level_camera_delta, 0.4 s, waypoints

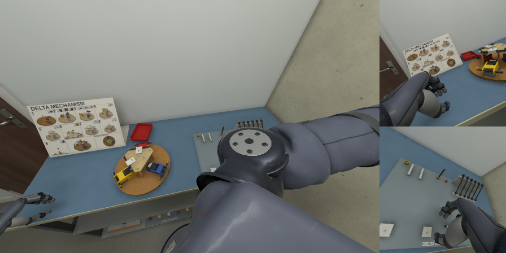R 249 574 346, -5 98 -20, 24 20 95, 42, tips 15 18 125, 24 75 125, 6 76 125, -10 40 66, -21 39 60. L -545 562 120, 27 88 38, 19 34 -92, 20, tips 15 -30 124, 21 -64 126, 4 -64 125, -12 -65 122, -27 -67 110. Base. Head -55 46. Camera 663, 0 72 70, 100 0 0

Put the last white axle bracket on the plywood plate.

R544508493506550497499t500500500i500500500m500500500r500500499l499500499 L500500500500500500499t500500500i500500500m500500500r500499500l500499500 B500500500
